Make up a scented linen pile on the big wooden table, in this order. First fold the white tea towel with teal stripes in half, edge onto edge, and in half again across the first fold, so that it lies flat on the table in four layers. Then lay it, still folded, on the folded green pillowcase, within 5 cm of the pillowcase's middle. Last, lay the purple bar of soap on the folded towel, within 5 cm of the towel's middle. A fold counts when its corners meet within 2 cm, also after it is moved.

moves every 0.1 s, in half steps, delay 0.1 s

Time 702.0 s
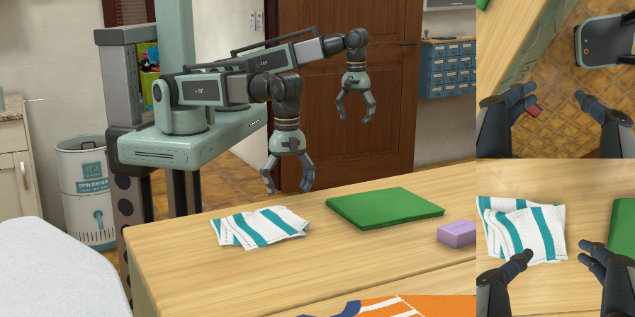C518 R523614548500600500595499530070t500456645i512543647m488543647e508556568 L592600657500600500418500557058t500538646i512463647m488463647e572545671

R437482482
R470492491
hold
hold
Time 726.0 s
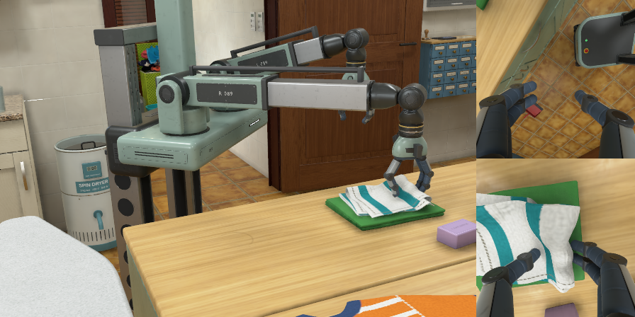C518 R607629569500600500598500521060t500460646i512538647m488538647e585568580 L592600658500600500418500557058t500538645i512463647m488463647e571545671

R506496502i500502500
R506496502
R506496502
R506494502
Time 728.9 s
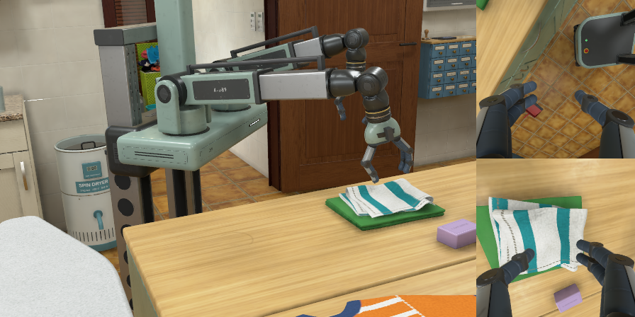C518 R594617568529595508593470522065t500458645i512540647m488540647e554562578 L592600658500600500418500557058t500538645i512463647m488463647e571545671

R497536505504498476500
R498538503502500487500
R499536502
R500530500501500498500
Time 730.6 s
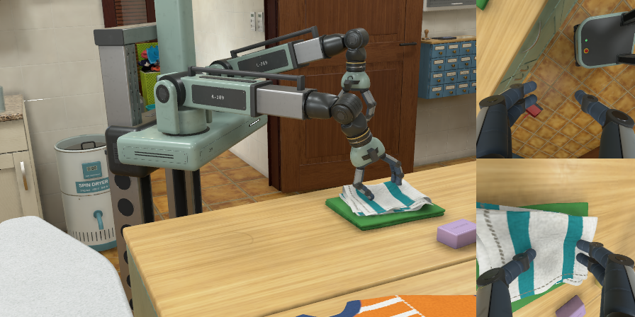C518 R590628572542590511587456522062t500461646i512540647m488540647e545572581 L592600658500600500418500557058t500538645i512463647m488463647e571545671

R488500511
R488500511t500495500
R490500508
Rt500495500
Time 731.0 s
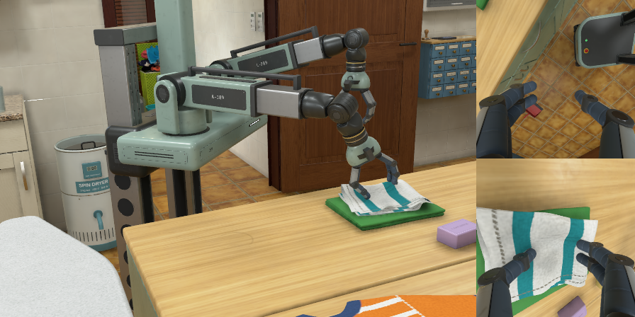C518 R588628574542590511587456522062t500461646i512540647m488540647e543572582 L592600658500600500418500557058t500538645i512463647m488463647e571545671

Rt500495500
Rt500494500
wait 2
R500492500
R503480500
R509466494
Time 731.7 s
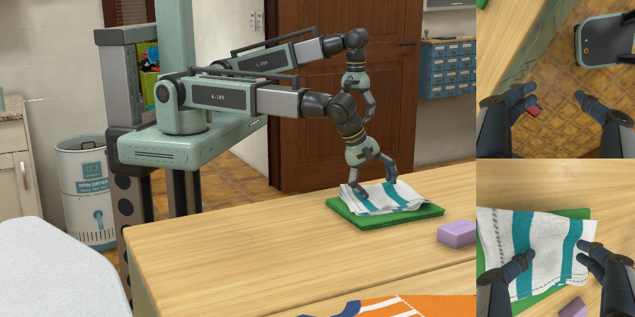C518 R588627574542590511587456522067t500456645i512540647m488540647e543571582 L592600658500600500418500557058t500538645i512463647m488463647e571545671

R515454489t500501500
R519448484t500503500
R521448481t500504500
R516464487
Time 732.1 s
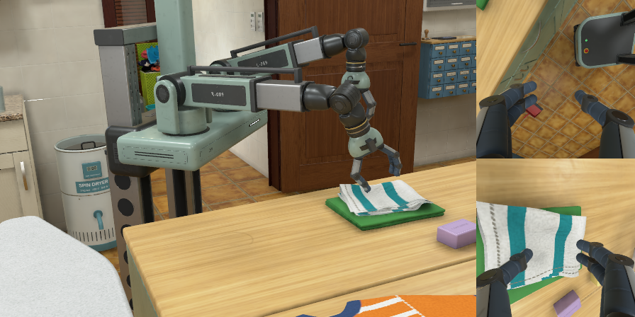C518 R591618571542590511587456522066t500457646i512540647m488540647e546564580 L592600658500600500418500557058t500538645i512463647m488463647e571545671

R509480494
hold
R500498500
hold
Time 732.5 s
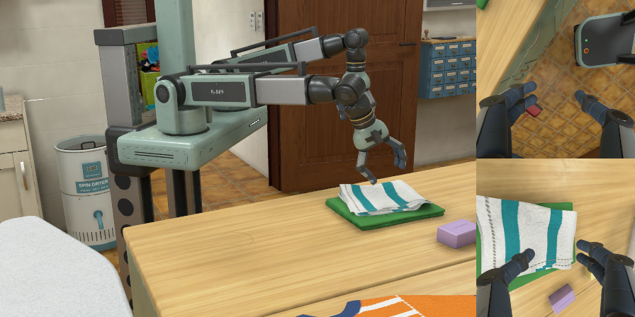C518 R592616570542590511587456522064t500459646i512540647m488540647e547562579 L592600658500600500418500557058t500538645i512463647m488463647e571545671

R497500498
R480504483
R461510468
R447514458
R445514456
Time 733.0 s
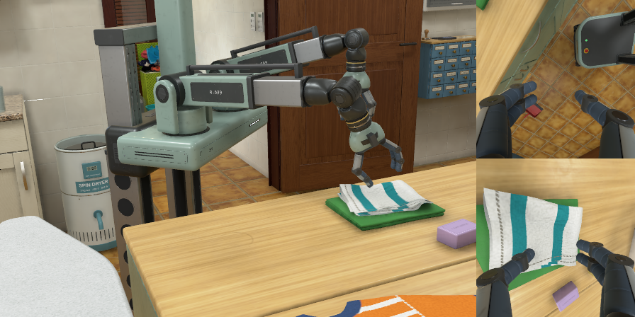C518 R586618565543590511587456522064t500459646i512540647m488540647e542564575 L592600658500600500418500557058t500538645i512463647m488463647e571545671

R443512455
R446514455
R453518462
R466524471
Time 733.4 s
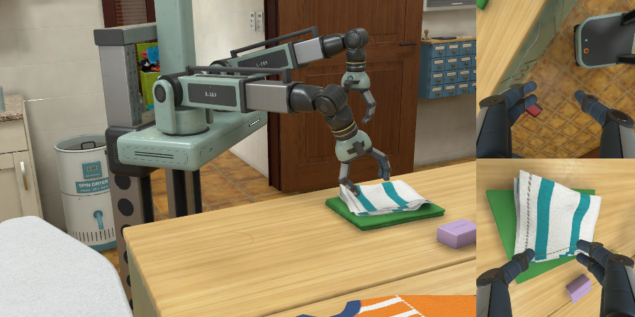C518 R577621558543590511587456522064t500459646i512540647m488540647e534566569 L592600658500600500418500557058t500538645i512463647m488463647e571545671

R480528483
R490528493
R496518499
R499508502
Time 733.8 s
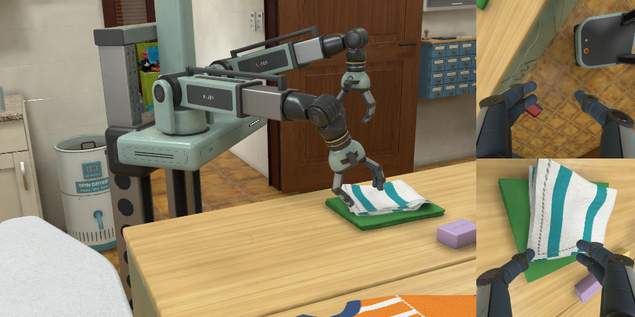C518 R574625556543590511587456522064t500459646i512540647m488540647e532570567 L592600658500600500418500557058t500538645i512463647m488463647e571545671

hold
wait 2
R502502501
R503508500
R503512500
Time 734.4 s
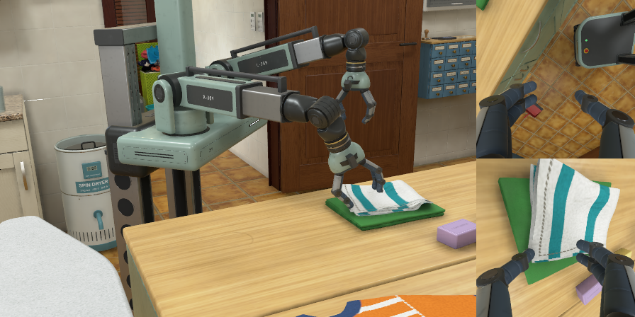C518 R575626556542590511587456522064t500459646i512540647m488540647e532571567 L592600658500600500418500557058t500538645i512463647m488463647e571545671

R503510500
R500506500
R500502500
R502500497
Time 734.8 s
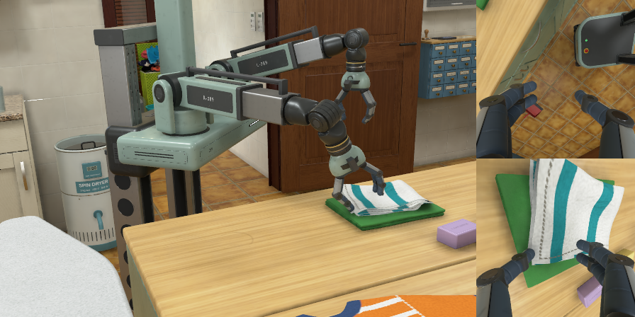C518 R575628555542590511587456522064t500459645i512540647m488540647e532572567 L591600658500600500418500557058t500538645i512463647m488463647e571545671

R505500493
R504500491
R504500488
R504500488t500499500
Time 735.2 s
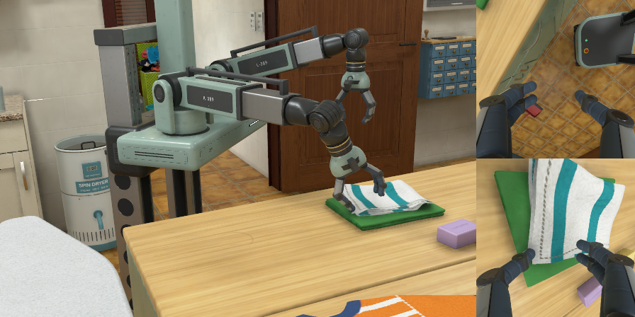C518 R575628554542590511587456522063t500460645i512540647m488540647e533572566 L592600658500600500418500557058t500538645i512463647m488463647e571545671

R505500489
R504498491
R504498491
hold
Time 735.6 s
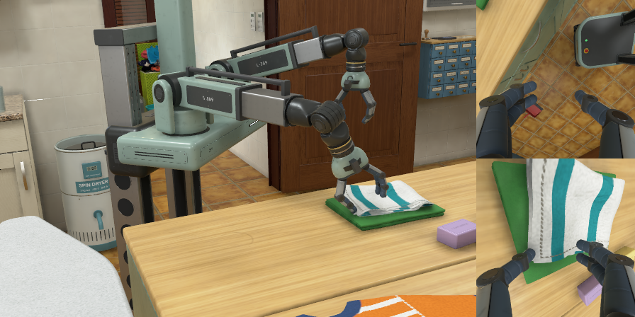C518 R576628552542590511587456522063t500459645i512540647m488540647e534572564 L591600658500600500418500557058t500538645i512463647m488463647e571545671

R502500497
hold
Rt500498501
hold
R500498500
R500490500
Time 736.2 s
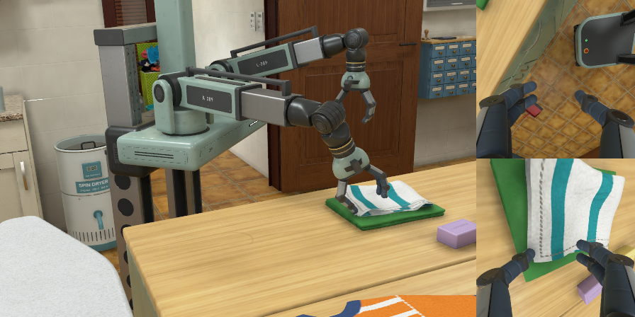C518 R576628552542590511587456522064t500459646i512540647m488540647e534572563 L591600658500600500418500557058t500538645i512463647m488463647e571545671

R503480500
R507470493t500499500
R515462486t500501499
R524458476
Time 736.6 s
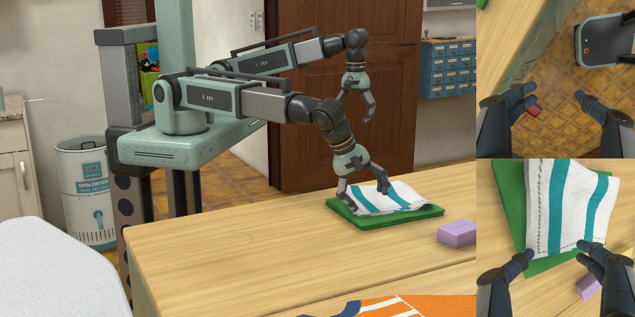C518 R577624551542590511587456522065t500458646i512540647m488540647e535569562 L592600658500600500418500557058t500538645i512463647m488463647e571545671

R532454469
R538452463
R535454464
R524466476
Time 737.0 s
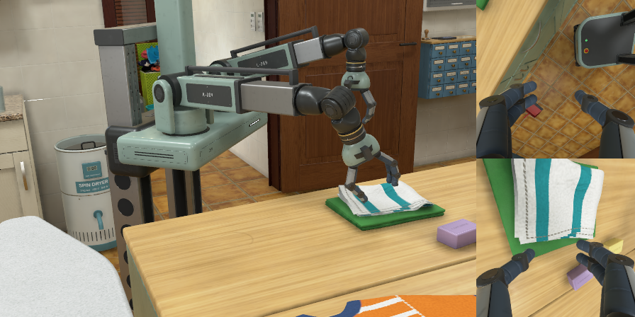C518 R583617545542590511587456522064t500459645i512540647m488540647e541562556 L592600658500600500418500557058t500538645i512463647m488463647e571545671

hold
R503494500
hold
R500498500
R501498498500502500500t500494500i500506500m500506500
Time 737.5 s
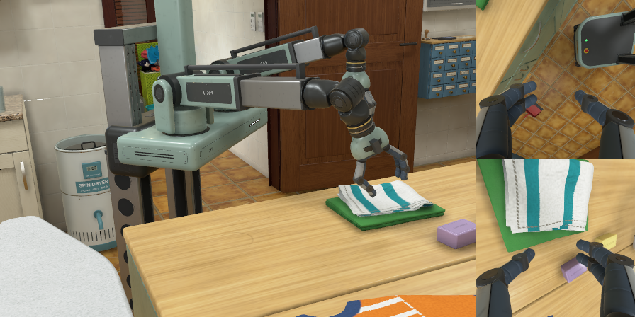C518 R585614543542590511587456522064t500459645i512540647m488540647e542560554 L592600658500600500418500557058t500538645i512463647m488463647e571545671

R506496495505514496500t500482500i500518500m500518500
R513496492510528492500t500477501i500524500m500524500
R516494487514540488500i500521499m500521499
R519494487514542488500t500487499i500512499m500512499
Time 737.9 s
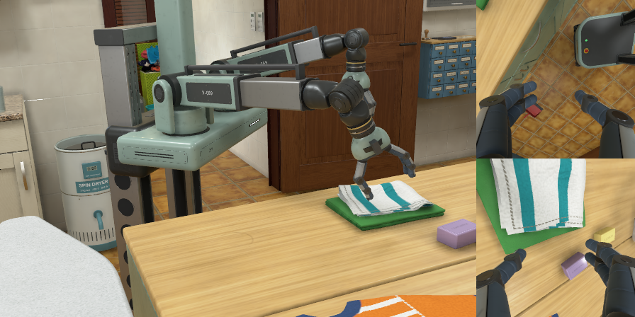C518 R587613541548587508587451504110t500437646i512563647m488564647e541561554 L592600658500600500418500557058t500538645i512463647m488463647e571545671

R519494487515542489500t500493499
R518494488515542489500i500502500
R516494487515542489500t500499500
R516494487514542488500
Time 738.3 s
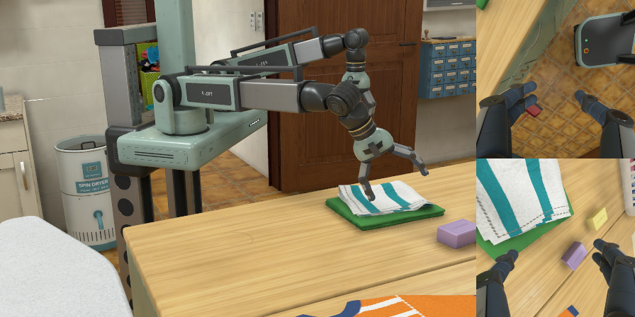C518 R590612539555583504582447480117t500432645i512566646m488566647e540562555 L592600658500600500418500557058t500538645i512463647m488463647e571545671

R519494487514542488500
R521494488514542488500
R520494489516542487500
R518494488516542487500
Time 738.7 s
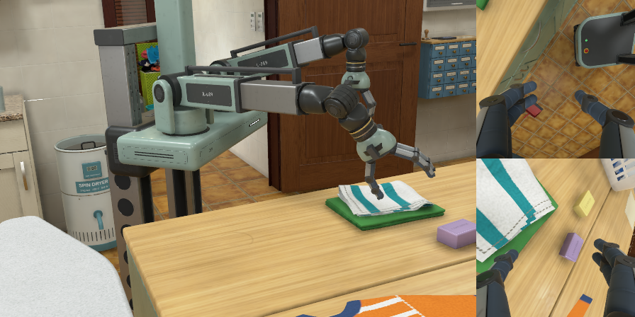C518 R594611536561579496569444454117t500432646i512567646m488566647e540564557 L592600658500600500418500557058t500538645i512463647m488463647e571545671

R518494488515542489500
R519496487514542488500
R521496488514542488500
R521496488514542488500
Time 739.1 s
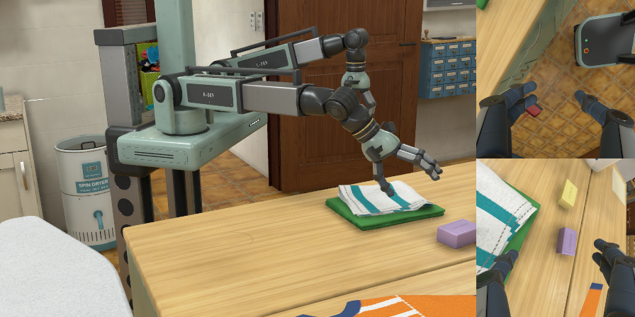C518 R598611533565574485547445431117t500432646i512567646m488566647e541566560 L592600658500600500418500557058t500538645i512463647m488463647e571545671

R520496489515542489500
R520498489515542489500
R518500488515542489500
R519500487514542488500
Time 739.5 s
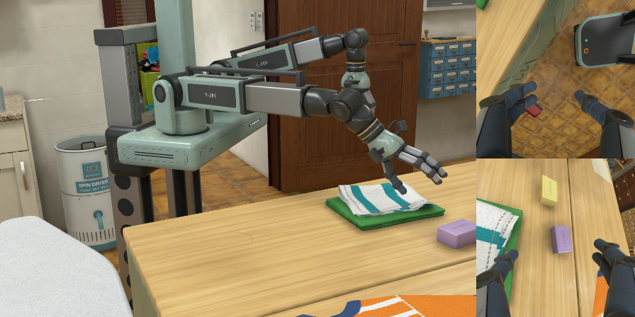C518 R601611531565572476526449418117t500432646i512567646m488566647e544567563 L592600658500600500418500557058t500538645i512463647m488463647e571545671

R521500488514542488500
R522498489514542488500
R521500488515542489500
R521500488515542489500
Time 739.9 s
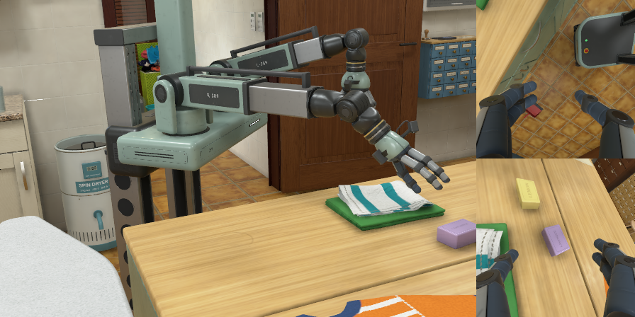C518 R605611528563570466500456410117t500432646i512567646m488566647e548568566 L592600658500600500418500557058t500538645i512463647m488463647e571545671

R521502488515542489500
R520502489514542488500
R521502488514542488500
R521502488514542488500
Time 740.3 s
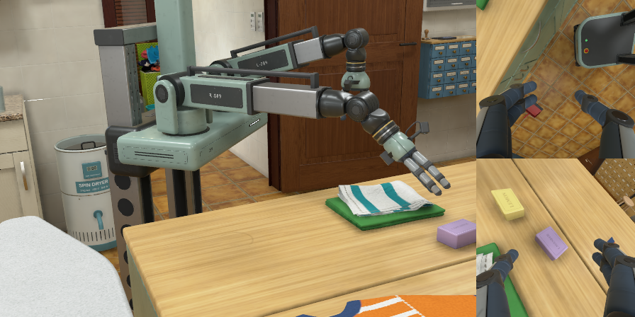C518 R608611525558569456473466410117t500432646i512567646m488566647e554569568 L592600658500600500418500557058t500538645i512463647m488463647e571545671

R521504488515542489500
R521504488515542489500
R521504488515542489500
R521504488516542487500
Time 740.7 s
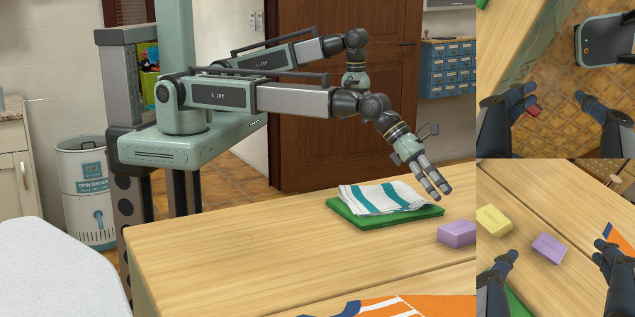C518 R612613522549570448445478419117t500432646i512567646m488566647e562570569 L592600658500600500418500557058t500538645i512463647m488463647e571545671

R521504488516542487500
R521504488515544489500
R522504486515544489500
R522504486514542488500
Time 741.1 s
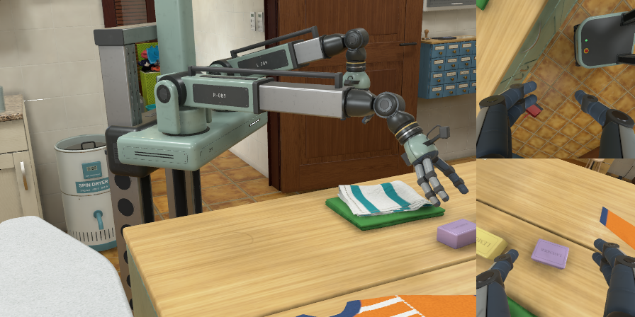C518 R616614520541572444427489433117t500432646i512567646m488566647e570570569 L592600658500600500418500557058t500538645i512463647m488463647e571545671

R522504486514542488500
R519504487512540489500
R513502492510528492500
hold
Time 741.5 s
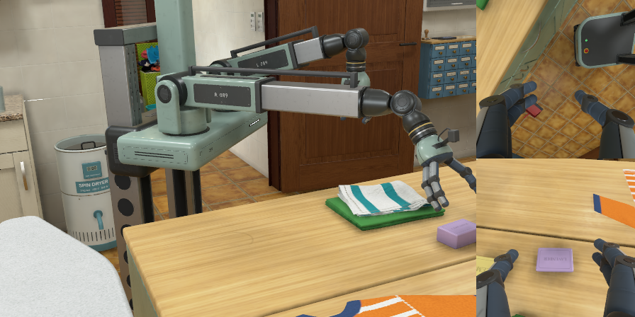C518 R619615518532574441412500453117t500432646i512567646m488566647e579569568 L592600658500600500418500557058t500538645i512463647m488463647e571545671

R502498501
hold
hold
hold
R502524501497500498500
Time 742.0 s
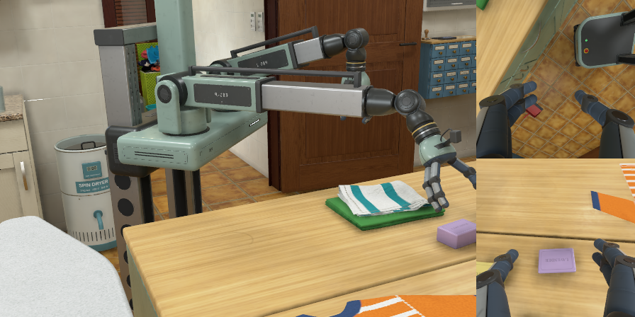C518 R619615518531574441412500453117t500432646i512567646m488566647e579569568 L592600658500600500418500557058t500538645i512463647m488463647e571545671

R504548501495500497500
R504562501494500498500
R504554501
R502548501
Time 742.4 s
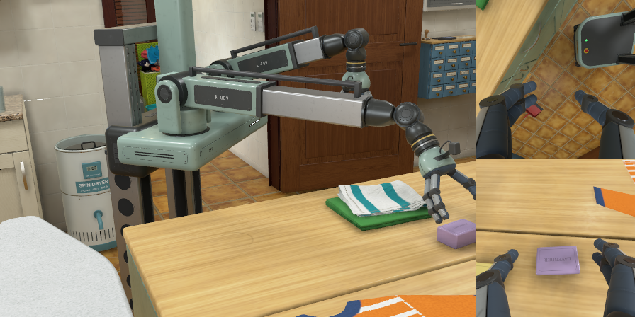C518 R620624518532572439412500453117t500432646i512567646m488566647e579578569 L592600658500600500418500557058t500538645i512463647m488463647e571545671

R500542500
R500540500
R500536500
R499526502
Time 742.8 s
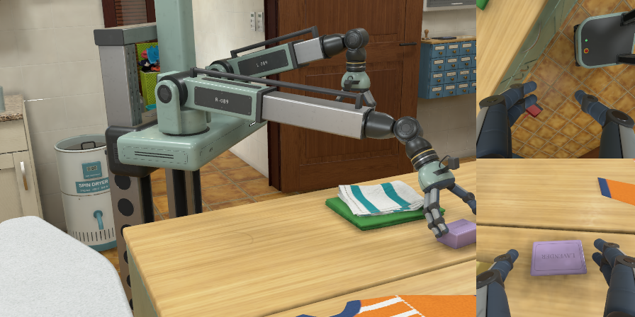C518 R620633518532572439412500453117t500432646i512567646m488566647e580585569 L592600658500600500418500557058t500538645i512463647m488463647e571545671

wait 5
R500496500
hold
R500496500
hold
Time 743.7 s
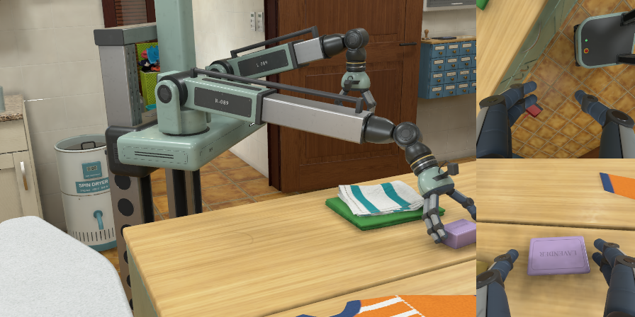C518 R620633518532572439412500453117t500432646i512567646m488566647e580586569 L592600658500600500418500557058t500538645i512463647m488463647e571545671

hold
Rt500513500i500488500m500488500
hold
Ri500488500m500488500
Rt500506500i500488500m500488500
Rt500504500i500488500m500488500
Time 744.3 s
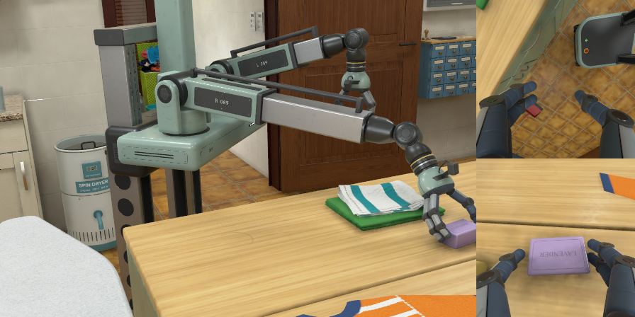C518 R620633518532572439412500453091t500445646i512553647m488553647e580586569 L592600658500600500418500557058t500538645i512463647m488463647e571545671

Rt500504500i500489500m500489500
Rt500506500i500495500m500503500
Rt500498500i500499500m500499500
Rt500504501i500496500m500495500
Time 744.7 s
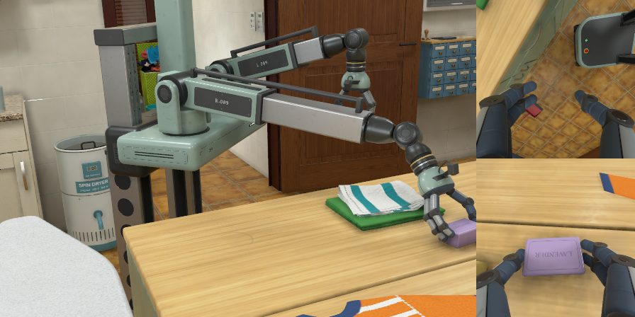C518 R620633518532572439412500453083t500447646i512547647m488548647e580586569 L592600658500600500418500557058t500538645i512463647m488463647e571545671

Rt500509501i500490500m500488500
Rt500512501
Rt500515499i500486499m500486499
Rt500516499
hold
Rt500515500
hold
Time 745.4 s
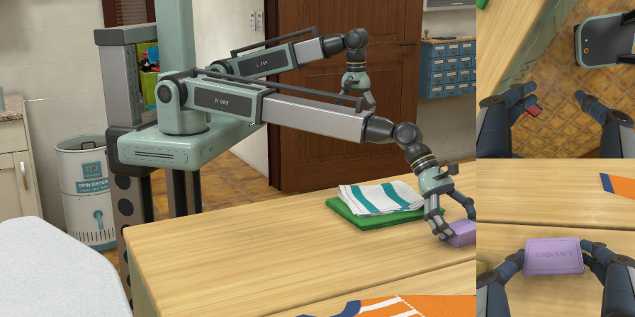C518 R620633518532572439412500453080t500447646i512544647m488544647e580586569 L592600658500600500418500557058t500538645i512463647m488463647e571545671

R497478500
R497446500
R497418505
R492406514
R480416535
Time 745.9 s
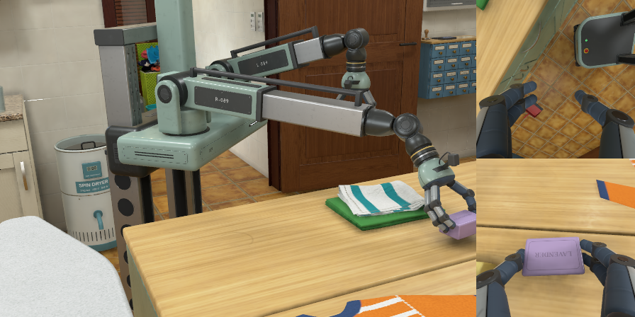C518 R620622518532572439412500453080t500447646i512544647m488544647e579577570 L592600658500600500418500557058t500538645i512463647m488463647e571545671

R461438566
R444466593
R439482608
R436494612
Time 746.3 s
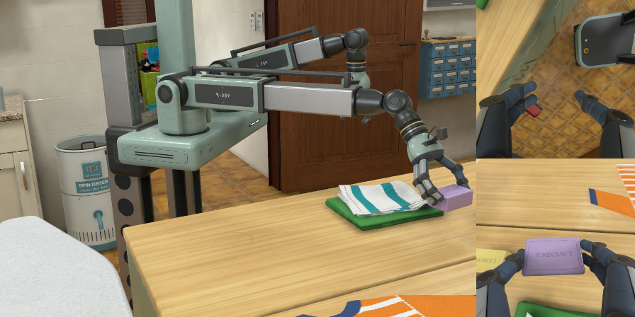C518 R611614533532572438412500453080t500447646i512544647m488544647e570570583 L592600658500600500418500557058t500538645i512463647m488463647e571545671

R436498612
R435498610500500500500
R435498610
R437502607
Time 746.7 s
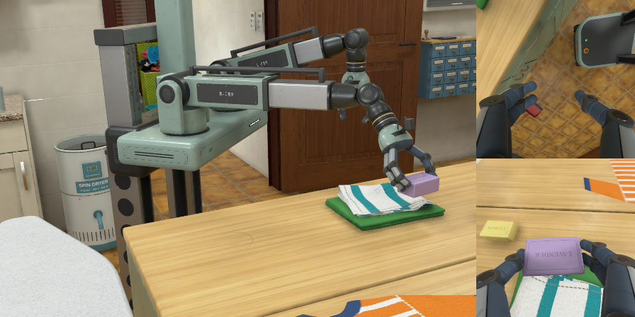C518 R600614553533572438412500453080t500447646i512544647m488544647e557570601 L592600658500600500418500557058t500538645i512463647m488463647e571545671

R439508604
R450522585
R469540551
R487550522
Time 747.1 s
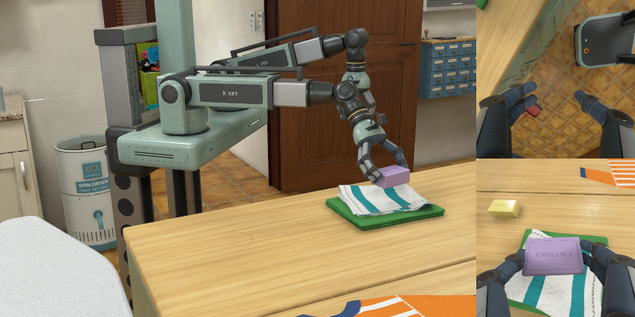C518 R591617568533572438412500453080t500447646i512544647m488544647e547573615 L592600658500600500418500557058t500538645i512463647m488463647e571545671

R498550506
R500540503
R500532500
R500522500
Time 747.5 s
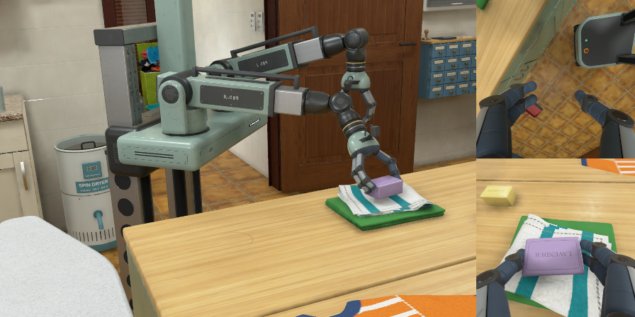C518 R590626569532572438412500453080t500447646i512544647m488544647e547579615 L592600658500600500418500557058t500538645i512463647m488463647e571545671

hold
hold
hold
hold
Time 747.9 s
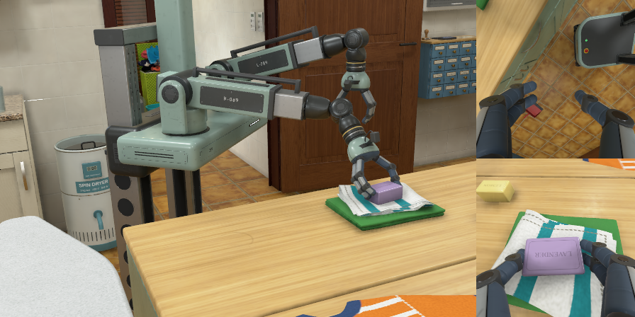C518 R590628569532572438412500453081t500447645i512544647m488544647e547581615 L592600658500600500418500557058t500538645i512463647m488463647e571545671

Rt500511500i500490499m500490499
Rt500504500i500497500m500497500
Rt500499500i500501500m500501500
Rt500497500i500503500m500503500
Rt500495500i500505500m500505500
Rt500484500i500520500m500520500
Rt500485500i500520500m500521500
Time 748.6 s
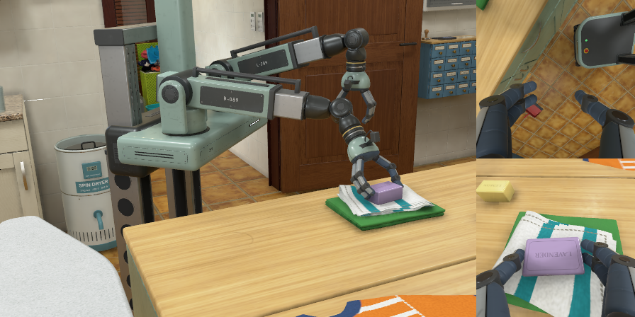C518 R590628569532572438412500453094t500440646i512551647m488551647e547581615 L592600658500600500418500557058t500538645i512463647m488463647e571545671

Rt500491500i500517500
Rt500498500
hold
hold
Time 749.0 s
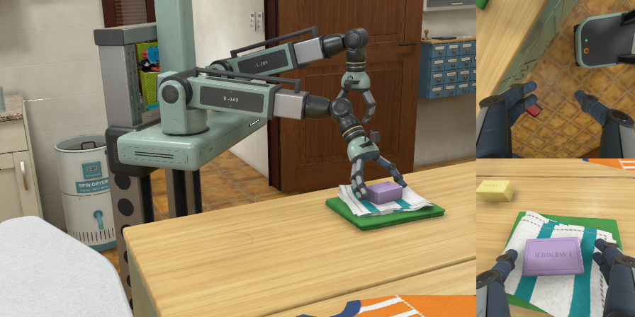C518 R590628569532572438412500453120t500431646i512568647m488567647e547581615 L592600658500600500418500557058t500538645i512463647m488463647e571545671

hold
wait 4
R499494502
R497472505
R494446508
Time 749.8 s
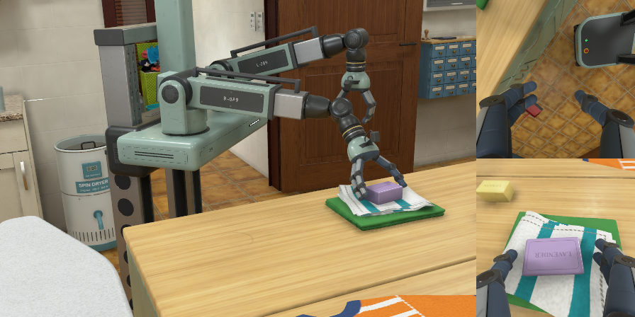C518 R590626569532572438412500453120t500431646i512568647m488567647e547580616 L592600658500600500418500557058t500538645i512463647m488463647e571545671

R492430511
R490426515
R483432517506500502500
R476436517511500505500
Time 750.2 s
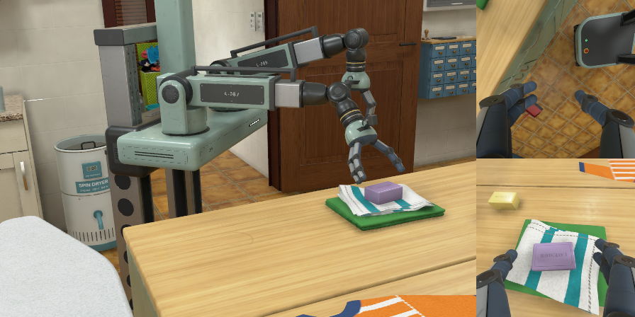C518 R588614572532573439412500453120t500431646i512568647m488567647e545569617 L592600658500600500418500557058t500538645i512463647m488463647e571545671

R467446519522500513500
R462454520532500517500
R455460522539500520500
R452464523539500520500
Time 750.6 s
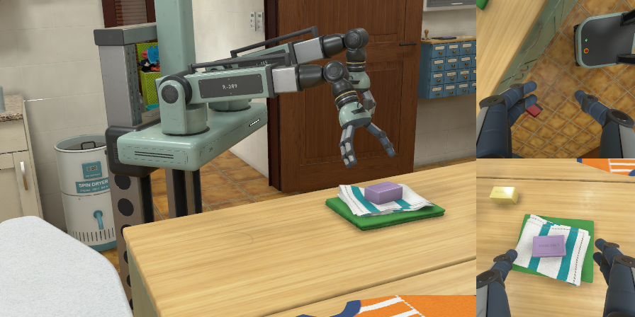C518 R581605576525585453412500453120t500431646i512568647m488567647e543557614 L592600658500600500418500557058t500538645i512463647m488463647e571545671

R449466523541500522500
R448468525540500523500
R448470525540500523500
R449470523541500522500
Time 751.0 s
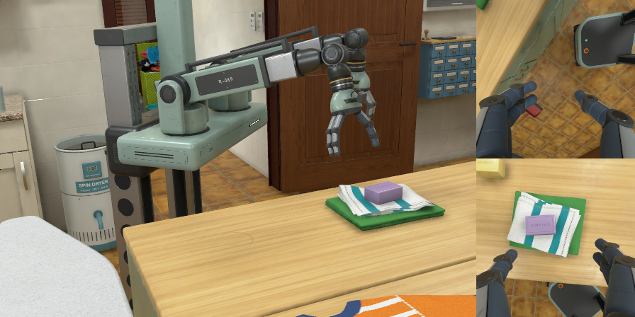C518 R571599582511597479412500453120t500431646i512568647m488567647e542547607 L592600658500600500418500557058t500538645i512463647m488463647e571545671

R450470523541500522500
R452470520539500520500
R467478516526500516500
hold
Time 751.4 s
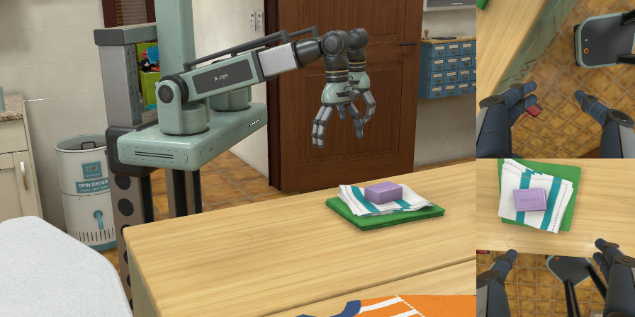C518 R563595585502600498412501453120t500431646i512568647m488567647e542541599 L592600658500600500418500557058t500538645i512463647m488463647e571545671

hold
hold
hold
hold
R500500500
